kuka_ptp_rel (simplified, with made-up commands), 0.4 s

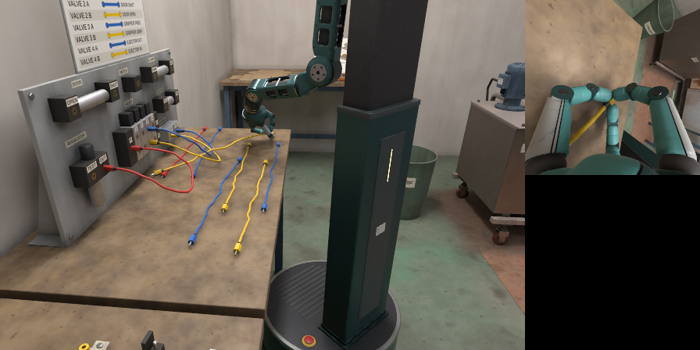R joints -19 -4 83 -30 -52 165, 396 -34 836, 6 -66 -75, -83 -45 33, 11, tips 0 -11 137, 8 5 140, -18 10 137. Torso joints 826. Base. Camera -690 864 1290, 71 -56 -42, -62 -78 -2

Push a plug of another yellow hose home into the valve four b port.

PTP_REL {A1 0.01, A2 -0.28, A3 0.85, A4 0.21, A5 -0.47, A6 -0.35}
GRIP(0.0)
